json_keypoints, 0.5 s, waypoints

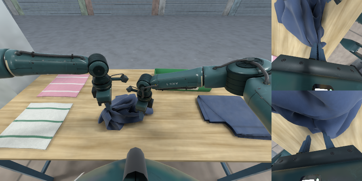R 467 -39 858, 0 1 -100, 94 -35 0, 42. L 429 121 961, 1 0 -100, -99 -16 -1, 3. Base. Head 0 42. Camera 113 0 1344, 74 0 -67, 0 -100 0
{"right": {"points": [467.0, -39.7, 978.3, 438.0, -28.2, 858.4, 496.0, -49.6, 858.2]}, "left": {"points": [428.1, 121.8, 1080.8, 417.7, 119.6, 960.7, 440.3, 123.3, 960.9]}, "base": [0.0, 0.0, 0.000], "head": [-0.001, 0.734]}

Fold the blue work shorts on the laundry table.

{"right": {"points": [436.6, -35.5, 951.4, 429.1, -26.3, 829.3, 477.7, -42.8, 836.0]}, "left": {"points": [428.0, 121.8, 1081.1, 416.5, 119.4, 961.1, 441.2, 123.5, 961.2]}, "base": [-0.1, 0.0, 0.000]}
